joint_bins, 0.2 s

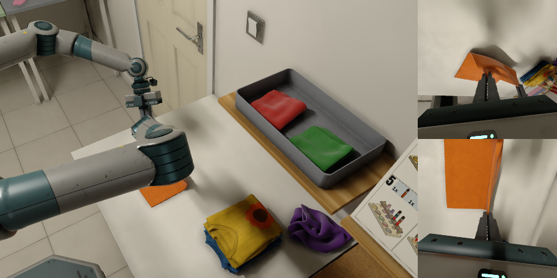R joints 98 18 -126 104 -114 56 6, 638 -73 115, 32 0 -95, 95 1 32, 3. L joints 76 37 -97 78 118 -62 -108, 637 135 109, -18 -55 -82, 72 -64 27, 3. Torso joints 780. Base. Camera 304 -800 1115, 37 58 -73, 84 -54 0

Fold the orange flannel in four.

125 128 126 140 105 136 150 11 129 135 123 143 121 141 132 3 128 128 128 128
